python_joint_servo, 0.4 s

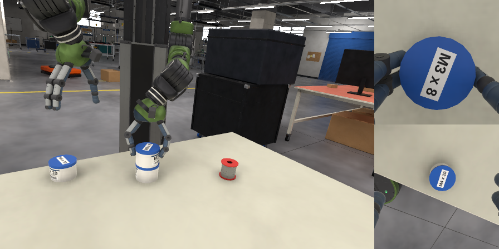R joints -24 40 50 26 -115 41, 590 60 1005, 9 6 -99, 97 -22 7, 121, tips 0 -68 147, 12 70 147, -12 70 147. L joints 10 1 82 41 -68 79, 535 239 865, 26 8 -96, 28 -96 0, 62, tips 0 41 145, 12 -38 147, -12 -38 146. Torso joints 795. Camera 1125 421 1163, -94 -12 -32, -16 98 10
right.servo_j([-0.425, 0.693, 0.874, 0.455, -2.014, 0.719])
right.gripper.move(0.121)
right.move_thumb(0.000, -0.068, 0.147)
right.move_index(0.012, 0.070, 0.147)
right.move_middle(-0.012, 0.070, 0.147)
left.servo_j([0.179, 0.019, 1.424, 0.722, -1.194, 1.378])
left.gripper.move(0.062)
left.move_thumb(0.000, 0.041, 0.145)
left.move_index(0.012, -0.038, 0.147)
left.move_middle(-0.012, -0.038, 0.146)
torso.move(0.795)

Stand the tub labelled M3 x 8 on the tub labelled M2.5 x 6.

right.gripper.move(0.113)
right.move_thumb(0.000, -0.066, 0.145)
right.move_index(0.012, 0.065, 0.147)
right.move_middle(-0.012, 0.065, 0.147)
left.servo_j([0.181, 0.019, 1.420, 0.727, -1.191, 1.373])
left.gripper.move(0.082)
left.move_thumb(0.000, 0.053, 0.145)
left.move_index(0.012, -0.051, 0.147)
left.move_middle(-0.012, -0.051, 0.146)
